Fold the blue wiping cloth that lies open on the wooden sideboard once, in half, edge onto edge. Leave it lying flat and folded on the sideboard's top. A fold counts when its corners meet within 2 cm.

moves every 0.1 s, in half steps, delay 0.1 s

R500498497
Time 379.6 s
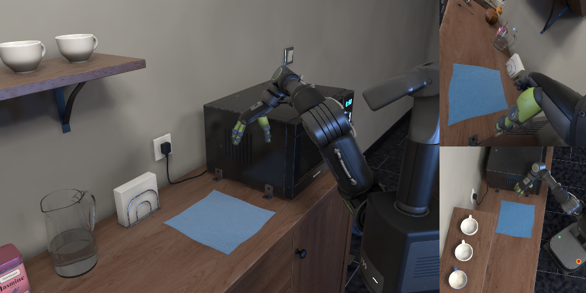C523 R521612524501600501401501489083t516498613i525600610m507602614r489602610l471598591e560575456

R500494497
R500486497e499486501
R501472499e499472501
R501460499e501460501
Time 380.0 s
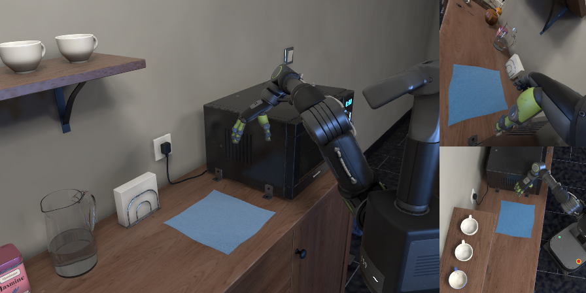C523 R521610524501600501401501489083t516498613i525600610m507602614r489602610l471598591e560575456

R501450499e503458503
R500448497e503458503
R500450497e501458501
R500456497e500458500
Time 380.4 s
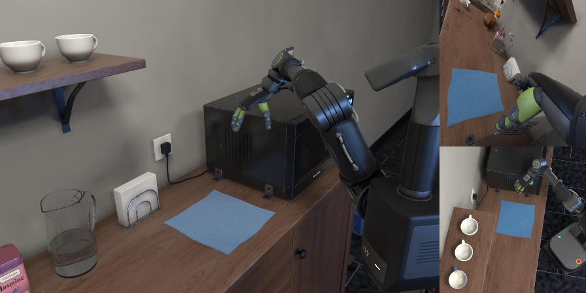C523 R521600524501600501401501489083t516498613i525600610m507602614r489602610l471598591e560566456

R501456499e499458501
R501458499e499458501
R500458497e500456500
R500456497e501456501
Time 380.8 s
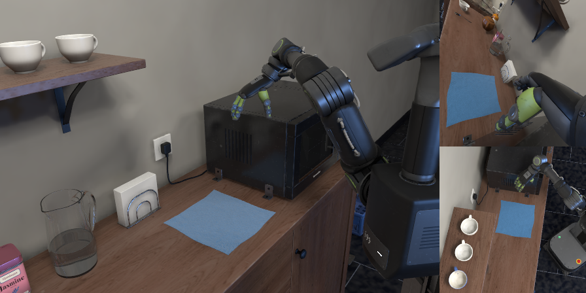C523 R521591524501600501401501489083t516498613i525600610m507602614r489602610l471598591e560557456

R500456497e501458501
R501456499e499460501
R501460499e499458501
R500458497e500458500
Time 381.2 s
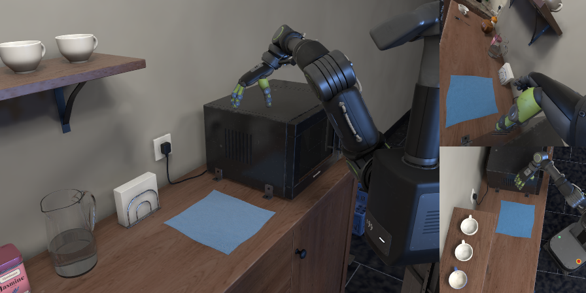C523 R521582524501600501401501489083t516498613i525600610m507602614r489602610l471598591e560548456

R500460497e500458500
R500470497e496460498
R500484497e497476500
hold
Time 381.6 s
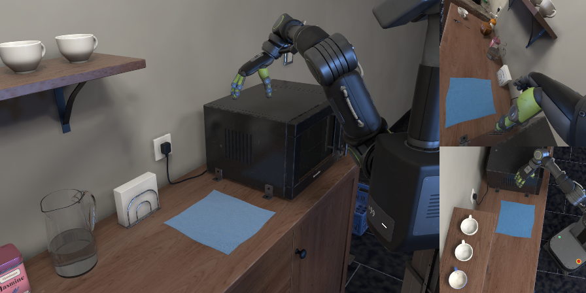C523 R521575524501600501401501489083t516498613i525600610m507602614r489602610l471598591e560539456

hold
hold
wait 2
Rr500498501
Rr499479503l500492504
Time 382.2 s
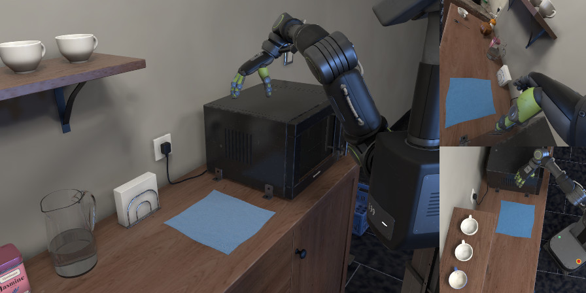C523 R521575524501600501401501489083t516498613i525600610m507602614r489602610l471598591e560538456

Rr499453491l502468504
Ri501500500r499448466l503450488
Rr500470453l503459468
Rr500492465l500480465
